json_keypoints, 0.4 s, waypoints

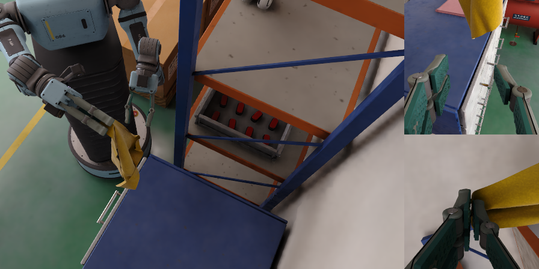R 627 37 1587, 78 62 -6, -26 24 -94, 2. L 498 130 1305, 82 -41 -41, -44 -90 1, 53. Camera 1025 68 2367, -36 21 -91, 33 94 8
{"right": {"points": [533.3, -37.5, 1593.5, 630.2, 34.1, 1596.7, 624.7, 39.2, 1576.4]}, "left": {"points": [399.7, 179.6, 1353.2, 481.6, 97.8, 1305.0, 513.9, 163.2, 1304.1]}}

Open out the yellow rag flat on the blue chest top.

{"right": {"points": [535.9, -71.3, 1577.5, 615.4, 19.1, 1580.7, 609.5, 22.8, 1562.0]}, "left": {"points": [394.9, 190.0, 1353.5, 464.9, 97.1, 1306.7, 506.5, 156.9, 1306.8]}}
